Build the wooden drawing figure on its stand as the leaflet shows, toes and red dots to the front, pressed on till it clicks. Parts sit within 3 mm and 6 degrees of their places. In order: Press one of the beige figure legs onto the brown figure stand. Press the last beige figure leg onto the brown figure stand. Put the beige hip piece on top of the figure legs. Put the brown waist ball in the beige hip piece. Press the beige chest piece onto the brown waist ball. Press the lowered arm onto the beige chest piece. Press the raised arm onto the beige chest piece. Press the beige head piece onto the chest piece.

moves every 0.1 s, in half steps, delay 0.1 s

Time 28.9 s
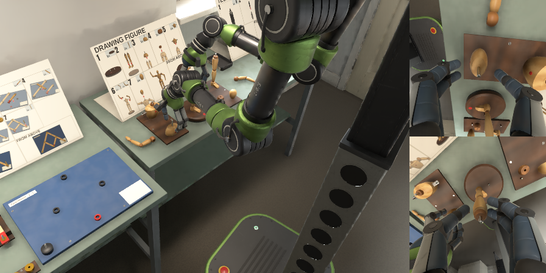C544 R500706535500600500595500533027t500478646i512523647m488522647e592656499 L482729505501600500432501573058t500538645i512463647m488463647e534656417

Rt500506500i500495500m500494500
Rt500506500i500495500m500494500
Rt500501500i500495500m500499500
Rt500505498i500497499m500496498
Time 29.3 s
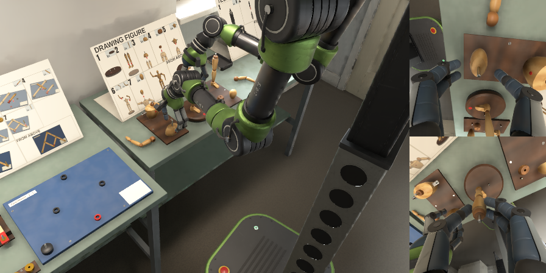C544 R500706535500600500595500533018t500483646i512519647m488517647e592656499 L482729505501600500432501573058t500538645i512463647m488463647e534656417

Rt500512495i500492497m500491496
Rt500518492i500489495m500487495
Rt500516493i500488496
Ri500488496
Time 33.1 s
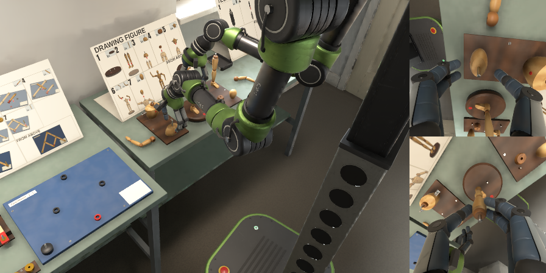C544 R500706535500600501599500511018t500483646i512520647m488517647e594656497 L482729505501600500432501573058t500538645i512463647m488463647e534656417

R503448501t500501499i500499499m500499499
R508426516500502500500t500496500i500504500m500504500
R518422536500504500500t500495500i500503500m500504500
R534442570500506500500t500490500i500507500m500509500
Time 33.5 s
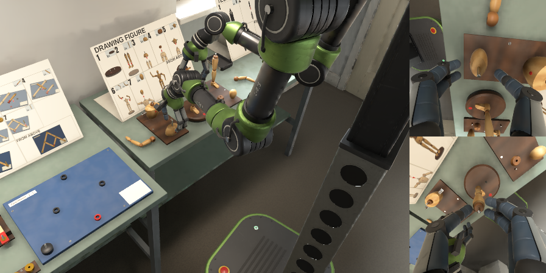C544 R500700536500600501599500511020t500482645i512521646m488518647e594656497 L482729505501600500432501573058t500538645i512463647m488463647e534656417

R546468600500508500500t500496500i500501500m500504500
R558490623499510498500t500494500i500504500m500506500
R563500632499512498500t500496500i500503500
R564504635499512498500t500495500i500504500m500504500
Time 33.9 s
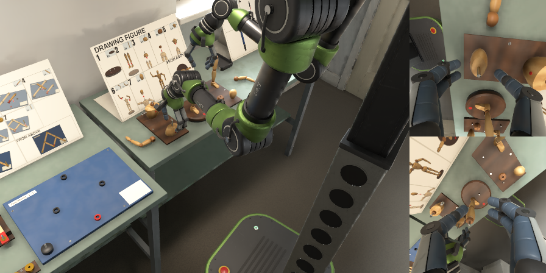C544 R506693549500600501600500506034t500474645i512525646m488525647e592656501 L482729505501600500432501573058t500538645i512463647m488463647e534656417

R563504636500512500500t500496500i500503500m500503500
R564510634500512500500i500503500m500503499
R559516625500510500500
R546536595500508500500m500501500
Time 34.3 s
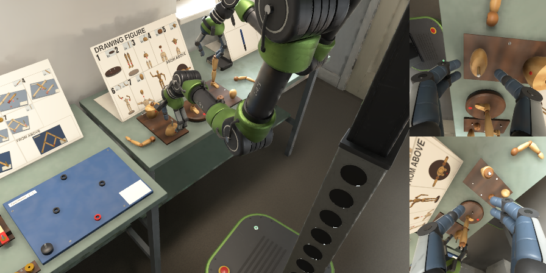C544 R516694571500600500600500500043t500469645i512529647m488530647e591654508 L482729505501600500432501573058t500538645i512463647m488463647e534656417

R532548562
R515542530
R508524512
hold
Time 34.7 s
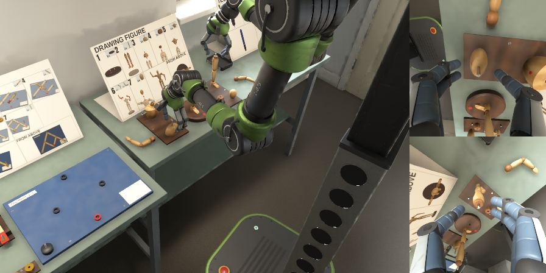C544 R522701584500600499600500497045t500468645i512531647m488531647e590653514 L482729505501600500432501573058t500538645i512463647m488463647e534656417

hold
hold
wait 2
R501500497
R500502496
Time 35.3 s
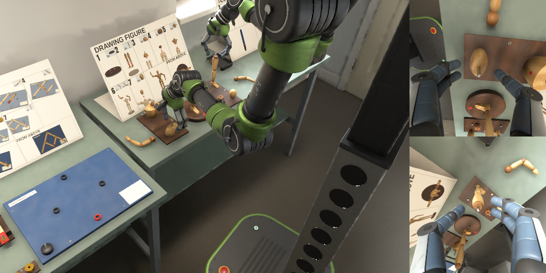C544 R522702585500600500600500496045t500468645i512531647m488531647e590653514 L482729505501600500432501573058t500538645i512463647m488463647e534656417

hold
hold
hold
R499512498
R499524498
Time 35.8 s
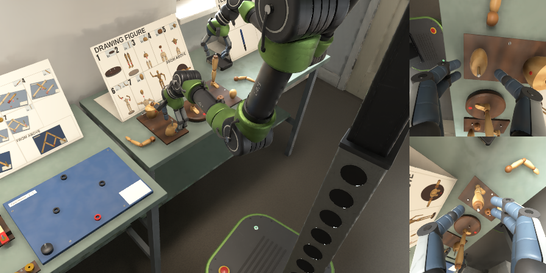C544 R522702584500600500600500496045t500468645i512531647m488531647e591653514 L482729505501600500432501573058t500538645i512463647m488463647e534656417

R499534498
R501536497t500504500i500496500m500495500
R501528497t500505500i500495500
R501520497t500505500i500495500m500495500
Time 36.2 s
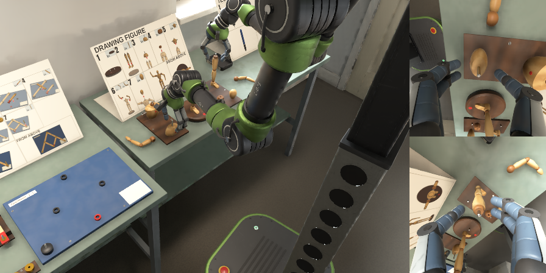C544 R522707584500600500600500496044t500469645i512530647m488530647e590653514 L482729505501600500432501573058t500538645i512463647m488463647e534656417

Rt500505500i500495500m500495500
Rt500505500i500495500m500495500
Rt500505500i500495500m500495500
Rt500505500i500495500m500495500
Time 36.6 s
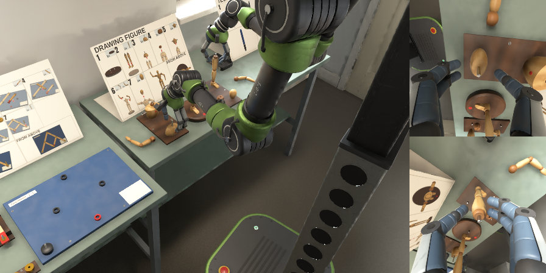C544 R522709584500600500600500496032t500475645i512525647m488524647e591653514 L482729505501600500432501573058t500538645i512463647m488463647e534656417

Rt500505500i500495500m500495500
Rt500505500i500495500m500495500
Rt500505500i500495500m500495500
Rt500499500i500495500m500499500
